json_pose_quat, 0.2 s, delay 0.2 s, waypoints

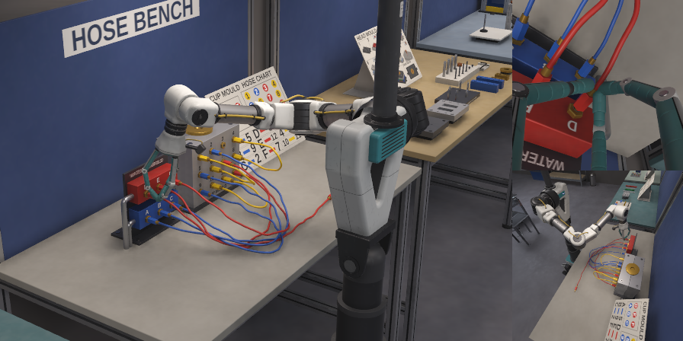R 636 39 153, 20 16 -97, -16 98 13, 1, tips 0 -11 197, 3 4 198, -3 4 195. Base. Camera -831 1565 1159, 54 -74 -40, -80 -60 0
{"arm": {"position": [0.636, 0.039, 0.153], "rotation": [0.105, -0.074, 0.989, 0.073], "gripper": 0.001, "thumb": [0.000, -0.011, 0.197], "index": [0.003, 0.004, 0.198], "middle": [-0.003, 0.004, 0.195]}, "base": [0.000, 0.000, 0.000]}

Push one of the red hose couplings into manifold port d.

{"arm": {"position": [0.660, 0.037, 0.154], "rotation": [0.111, -0.072, 0.988, 0.075], "gripper": 0.071, "thumb": [0.000, 0.029, 0.176], "index": [-0.045, -0.027, 0.160], "middle": [0.038, -0.022, 0.166]}, "base": [0.000, 0.001, 0.000]}
